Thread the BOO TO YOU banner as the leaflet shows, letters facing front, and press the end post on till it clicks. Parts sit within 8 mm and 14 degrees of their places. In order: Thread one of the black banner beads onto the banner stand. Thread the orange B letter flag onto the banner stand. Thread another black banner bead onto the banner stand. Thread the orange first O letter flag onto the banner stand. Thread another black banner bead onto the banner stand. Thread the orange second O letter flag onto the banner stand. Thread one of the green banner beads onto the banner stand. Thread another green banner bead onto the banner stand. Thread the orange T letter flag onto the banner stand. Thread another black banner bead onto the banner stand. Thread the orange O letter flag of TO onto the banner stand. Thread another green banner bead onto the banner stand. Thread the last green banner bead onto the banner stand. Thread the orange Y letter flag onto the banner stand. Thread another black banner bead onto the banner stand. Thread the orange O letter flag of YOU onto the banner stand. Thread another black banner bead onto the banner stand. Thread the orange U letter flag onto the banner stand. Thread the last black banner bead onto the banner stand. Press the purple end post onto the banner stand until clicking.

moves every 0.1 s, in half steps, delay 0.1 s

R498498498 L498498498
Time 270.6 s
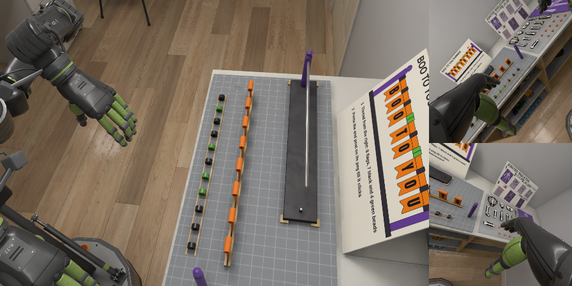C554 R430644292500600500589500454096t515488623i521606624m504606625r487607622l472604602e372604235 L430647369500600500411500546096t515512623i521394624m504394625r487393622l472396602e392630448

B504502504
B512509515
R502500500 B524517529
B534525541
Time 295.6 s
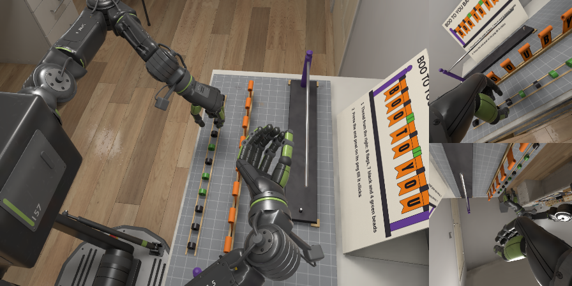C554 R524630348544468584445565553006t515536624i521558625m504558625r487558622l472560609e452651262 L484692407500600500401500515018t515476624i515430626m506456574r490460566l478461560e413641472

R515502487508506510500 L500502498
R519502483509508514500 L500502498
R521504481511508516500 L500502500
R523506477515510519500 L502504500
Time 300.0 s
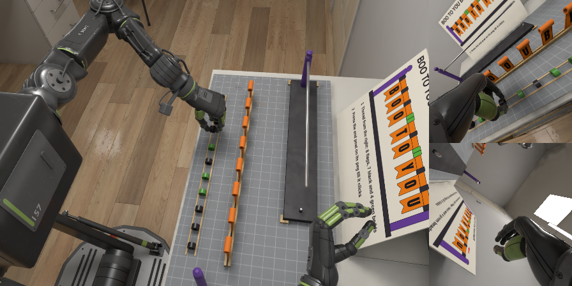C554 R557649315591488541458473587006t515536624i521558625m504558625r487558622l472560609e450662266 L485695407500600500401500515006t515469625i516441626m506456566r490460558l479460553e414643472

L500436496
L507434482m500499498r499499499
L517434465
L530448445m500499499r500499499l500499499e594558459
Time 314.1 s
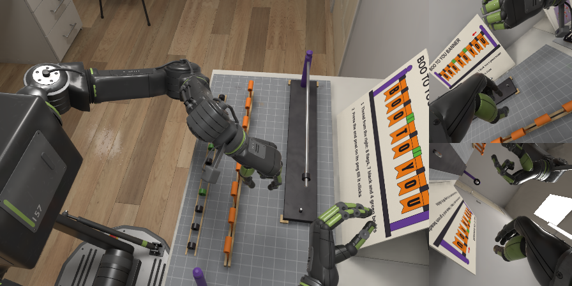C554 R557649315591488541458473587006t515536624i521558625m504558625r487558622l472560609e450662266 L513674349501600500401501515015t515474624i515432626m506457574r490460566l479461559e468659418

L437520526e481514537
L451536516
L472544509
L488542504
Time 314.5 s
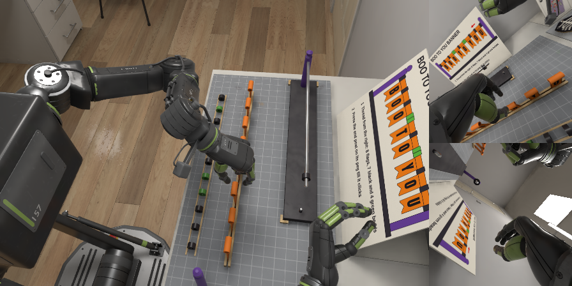C554 R557649315591488541458473587006t515536624i521558625m504558625r487558622l472560609e450662266 L501680354501600500401501515015t515474624i515432626m506457574r490460566l479461559e463663426

L496534502
L498526500
L498514498
L498506498
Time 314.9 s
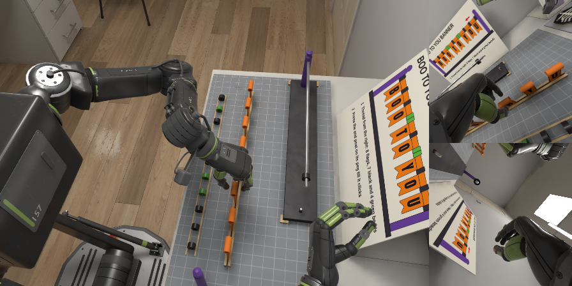C554 R557649315591488541458473587006t515536624i521558625m504558625r487558622l472560609e450662266 L500688354500600500401500515015t515474624i515432626m506457574r490460566l479461559e461667428

hold
L498498500
L498498500
hold
Lt500495500i500506500
hold
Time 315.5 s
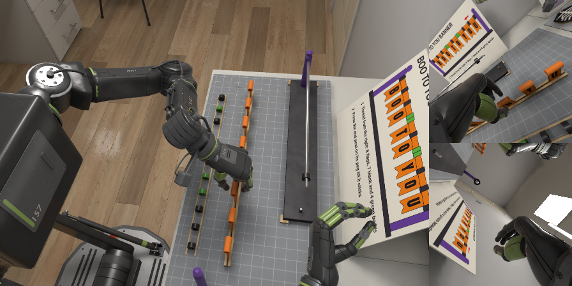C554 R557649315591488541458473587006t515536625i521558625m504558625r487558622l472560609e450662266 L500688354500600500401500515015t515474624i515432626m506457574r490460566l479461559e461668429

Li500506500
Lt500496500i501506500
Li501506500
Lt500496500i501506500
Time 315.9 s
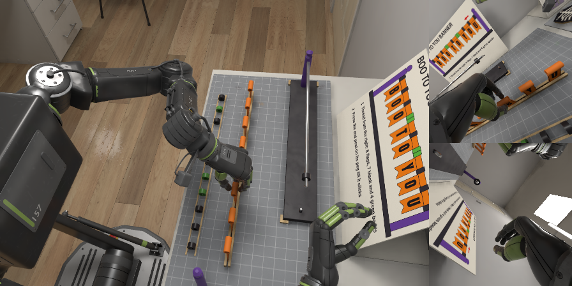C554 R557649315591488541458473587006t515536624i521558625m504558625r487558622l472560609e450662266 L500688354500600500401500515005t515468624i516440626m506457574r490460566l479461559e461668429

Lt500499500i500503499
Lt501494498i501506497m500500499r500500499
Lt501490497i502510496m500500497r500500497l500500498
Lt501488496i502511496l501500497
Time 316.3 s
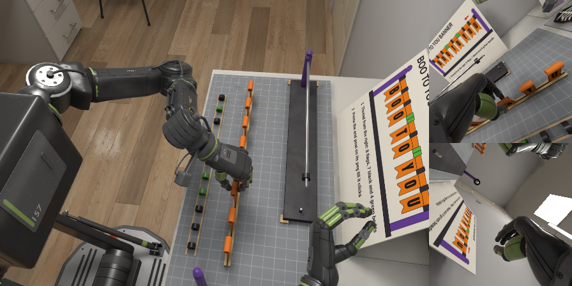C554 R557649315591488541458473587006t515536625i521558625m504558625r487558622l472560609e450662266 L500688354500600500401500515003t515468624i516443625m506456574r490460566l479461559e461668429

Lm500500497r500500497
Lm500500497r500500497l501499497
Lm500500497r500500497
L496494498m500500497r500500497l500500498
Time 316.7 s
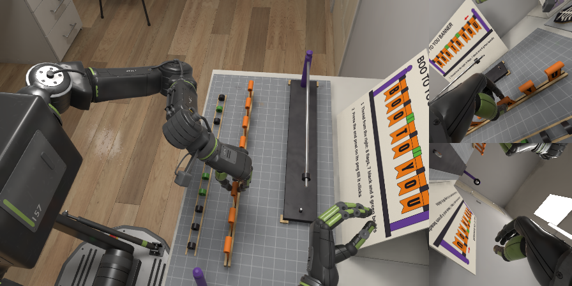C554 R557649315591488541458473587006t515536625i521558625m504558625r487558622l472560609e450662266 L500688354500600500401500515002t515467624i516443625m506456569r490460562l479461555e461668429

L496490498m500500497r500500497l500500498
L498480498
L498472500m500500497r500499498l500499498
L500462498
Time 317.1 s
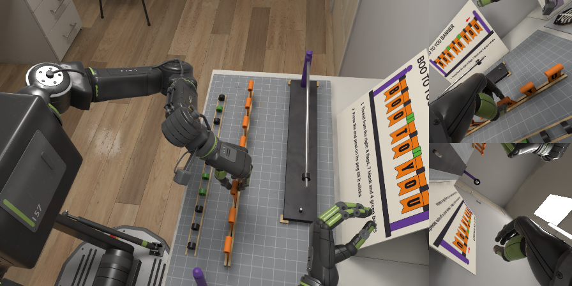C554 R557649315591488541458473587006t515536624i521558625m504558625r487558622l472560609e450662266 L500685354500600500401500515002t515467624i516443625m506456566r491460559l479460553e461667428

L506454496
L526460491m500499498r499499499l500499499
L549470484
L565482474
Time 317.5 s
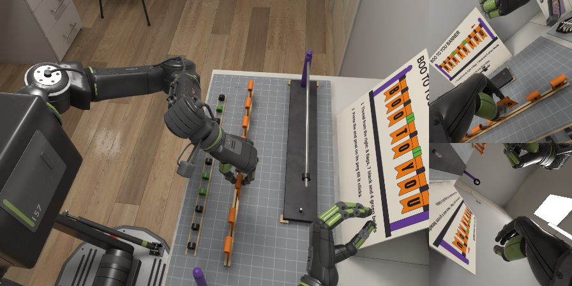C554 R557649315591488541458473587006t515536624i521558625m504558625r487558622l472560609e450662266 L504677353500600500401500515003t515467624i516443625m506455563r490459557l479459551e464663425

L575488469r500499499
L575492463e522478451
L572494459
L567498467
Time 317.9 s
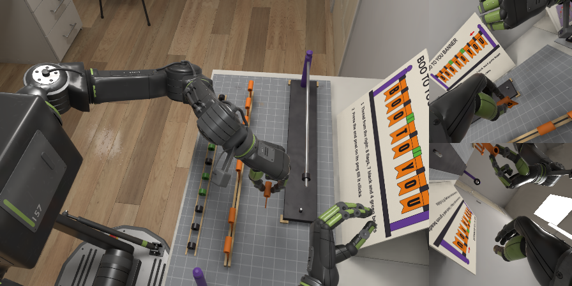C554 R557649315591488541458473587006t515536624i521558625m504558625r487558622l472560609e450662266 L521675345499600500401499515003t515467624i516443625m506455563r490458556l478459551e469658416

L563500476
L553498486
L544496494
L534498501
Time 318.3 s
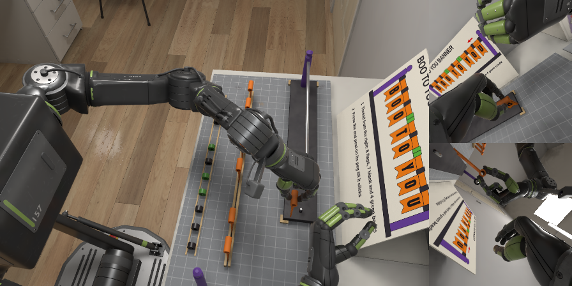C554 R557649315591488541458473587006t515536624i521558625m504558625r487558622l472560609e450662266 L534675340499600500401499515003t515467624i516443625m506455563r490458556l478459551e472655406

L522498505
L512498506
L504498506
hold
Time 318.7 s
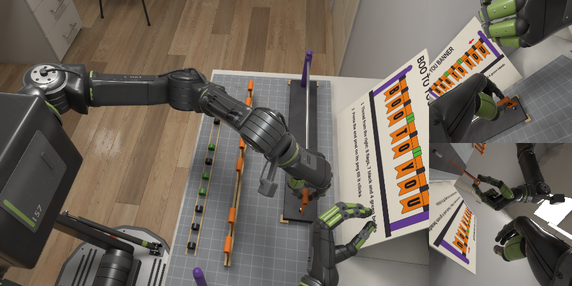C554 R557649315591488541458473587006t515536624i521558625m504558625r487558622l472560609e450662266 L539675341500600500401500515003t515467624i516443625m506455563r490458556l478459551e472653404

hold
hold
L498496502
L500494502
L500494504
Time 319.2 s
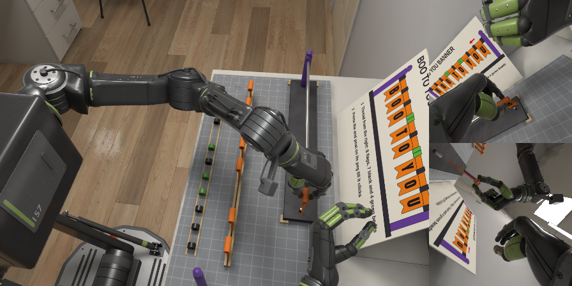C554 R557650315591488541458473587006t515536624i521558625m504558625r487558622l472560609e450662266 L539675342500600500401500515003t515467624i516443625m506455563r490458556l478459551e472654404

L500498506t502489497r500499499l500499500
L500498508
L500498508
L498498506
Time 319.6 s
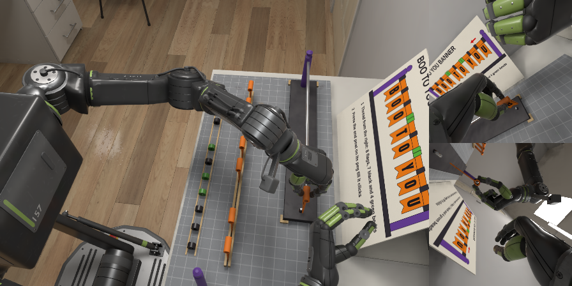C554 R557649315591488541458473587006t515536624i521558625m504558625r487558622l472560609e450662266 L540675343500600500401500515003t515467624i516443625m506455563r490457556l478458551e472653405

L498498506
L500498508
L500498510
L500498510
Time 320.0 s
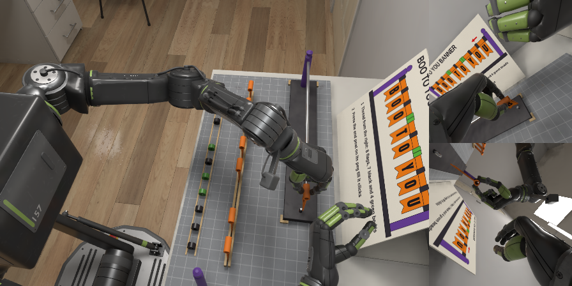C554 R557649315591488541458473587006t515536624i521558625m504558625r487558622l472560609e450662266 L540675345500600500401500515003t516467624i516443625m506455563r490457556l478458551e472654406

L499498514
L501498520
L501498524
L501498526
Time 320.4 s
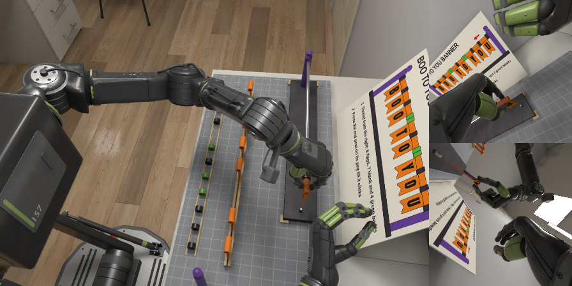C554 R557649315591488541458473587006t515536624i521558625m504558625r487558622l472560609e450662266 L541675348500600500401500515003t516467624i516443625m506455563r490457556l478458551e471654408

L503498528
L503498526
L501498520
L501498514
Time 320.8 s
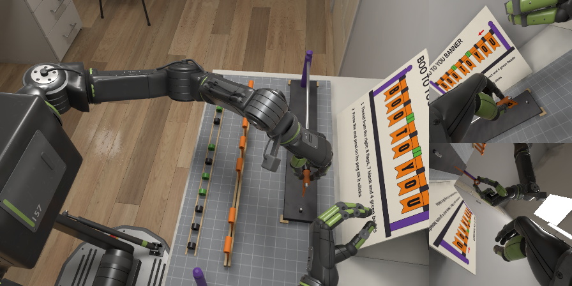C554 R557649315591488541458473587006t515536624i521558625m504558625r487558622l472560609e450662266 L542675354500600500401500515003t516467624i517443625m506455563r490457556l478458551e470654412

L500498510
L500498508
L500498506
hold
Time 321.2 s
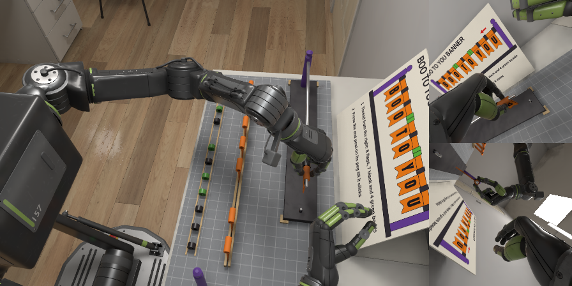C554 R557649315591488541458473587006t515536624i521558625m504558625r487558622l472560609e450662266 L542675356500600500401500515003t516467624i517444625m506455563r490457556l478458551e470655414

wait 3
Lt501492498i501507498
Lt500498499i500502499
Lt500501500i500499500
Lt500503500i500497500
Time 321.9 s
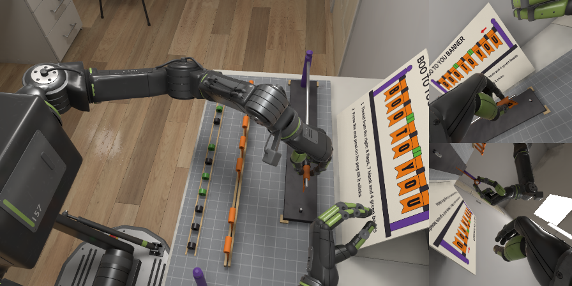C554 R557649315591488541458473587006t515536624i521558625m504558625r487558622l472560609e450662266 L542675356500600500401500515005t516469624i516443625m506455563r490457556l478458551e470655414

Lt500505500i499493500m500500501r500500501
Lt500509500i499488500m500499504r500501502l500500503
Lt500506500i499491500m500500505r500502506l501502505
Lt499502500m500501508r500501504l501503506
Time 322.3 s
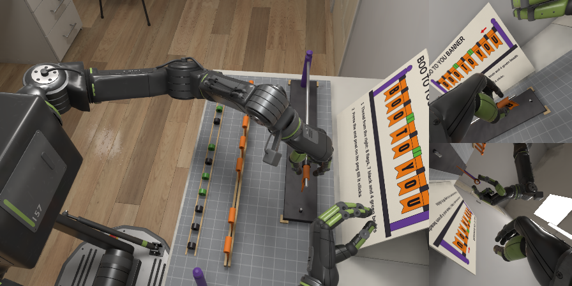C554 R557649315591488541458473587006t515536624i521558625m504558625r487558622l472560609e450662266 L542675356500600500401500515017t516476624i516434625m506455565r490458557l478458553e470655414

L496496500r500503504l500501503
L496490500m500500502r500502503l500500502
L498484500t500499500m500500502r500501503l500500502e502486500
L498476500l501501503
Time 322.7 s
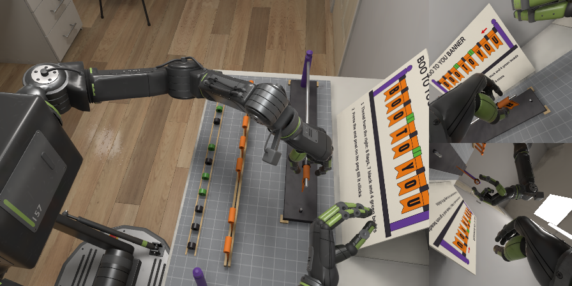C554 R557649315591488541458473587006t515536624i521558625m504558625r487558622l472560609e450662266 L542674356500600500401500515018t515476624i515431625m506456571r490461563l478460557e470654414

L496468502r500500502l500500501
L488462504m500500502r500499501l500500501
L478462507r500499501
L461478517
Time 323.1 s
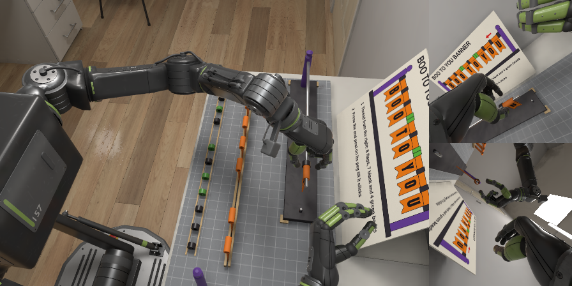C554 R557650315591488541458473587006t515536624i521558625m504558625r487558622l472560609e450662266 L541668357500600500401500515017t515476624i515431625m506456574r490460565l479460559e471651414

L445496526
L431506531
L425508533
L421508531
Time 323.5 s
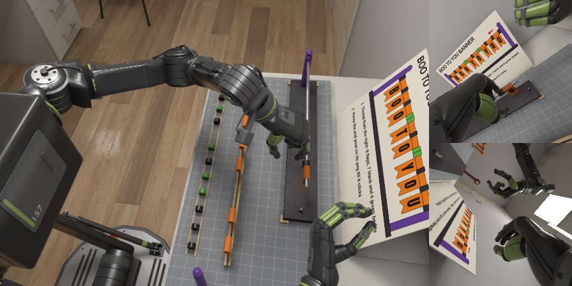C554 R557650315591488541458473587006t515536624i521558625m504558625r487558622l472560609e450662266 L528667363501600500401501515017t515476624i515431625m506456574r490460566l479461560e467653423

L419508531
L421510533e468508555
L421510533
L421510535
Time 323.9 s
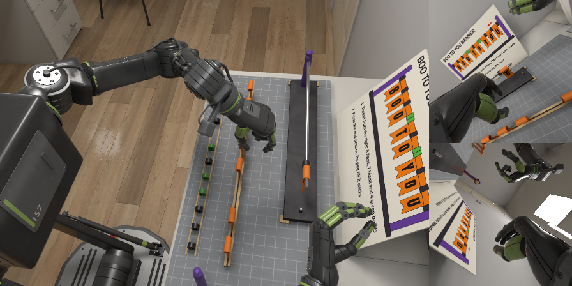C554 R557650315591489541458473587006t515536624i521558625m504558625r487558622l472560609e450662266 L511669371501600500401501515017t515476624i515431625m506456574r490460566l479461560e460656436

L421510535
L419512533
L421518531
L429532529
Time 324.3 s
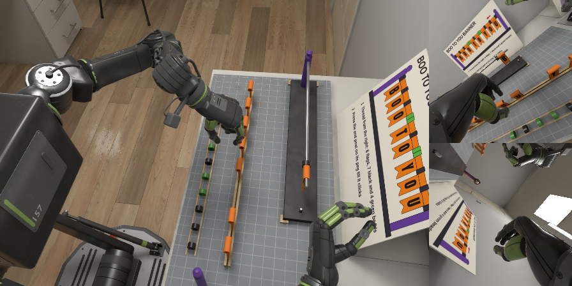C554 R557649315591489541458473587006t515536624i521558625m504558625r487558622l472560609e450662266 L494672379501600500401501515017t515476624i515431625m506456574r490460566l479461560e451658448

L439546524
L457560516
L476568509
L488566502
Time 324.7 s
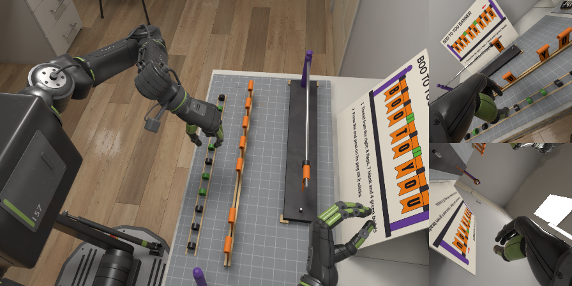C554 R557649315591488541458473587006t515536624i521558625m504558625r487558622l472560609e450662266 L483684384500600500401500515017t515476624i515431625m506456574r490460566l479461560e439659457

L494558498
L498550498
L500542500
L500532500
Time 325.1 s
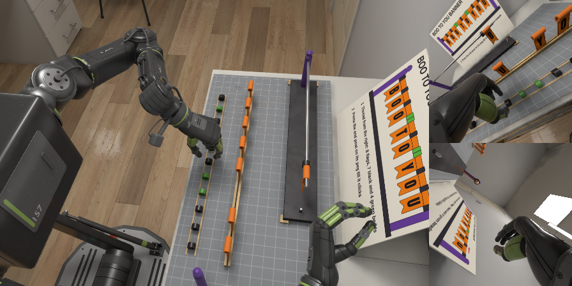C554 R557649315591489541458473587006t515536624i521558625m504558625r487558622l472560609e450662266 L482697384500600500401500515017t515476624i515431625m506456574r490460566l479461560e434663460

L498522500
L498514498
L498506496
hold
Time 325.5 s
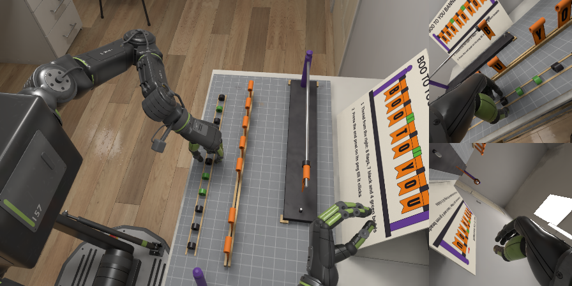C554 R557649315591489541458473587006t515536624i521558625m504558625r487558622l472560609e450662266 L482702384500600500401500515017t515476624i515431625m506456574r490460566l479461560e432665460

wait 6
L498498498t500495500i500504500
hold
Lt500495500i500504500
Lt500496500i500504500
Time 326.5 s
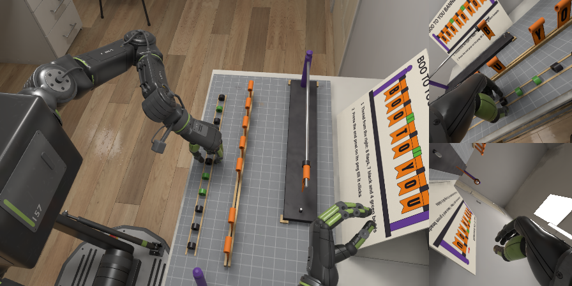C554 R557649315591489541458473587006t515536624i521558625m504558625r487558622l472560609e450662266 L482702384500600500401500515012t515472624i516434625m506456574r490460566l479461560e433665460

Lt500496500i500504500
Lt500496500i500504500
Lt499500500i500501500
Lt500496499i500504499m500500499l500500499
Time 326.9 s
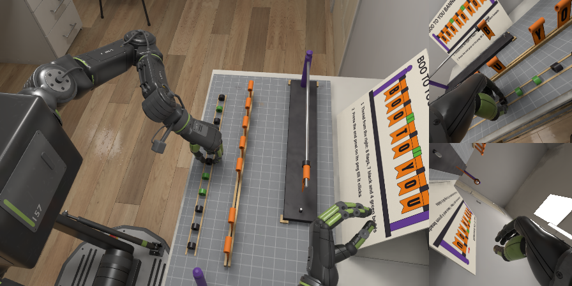C554 R557649315591489541458473587006t515536624i521558625m504558625r487558622l472560609e450662266 L482702384500600500401500515007t515468625i515437626m506456575r490460566l479461560e433665460

Lt501491497i501508497m500500497r500500497l500500498
Lt502488496i502511496l501500497
Lt501489497m500500497r500500497
Lm500500497r500500497l501499498
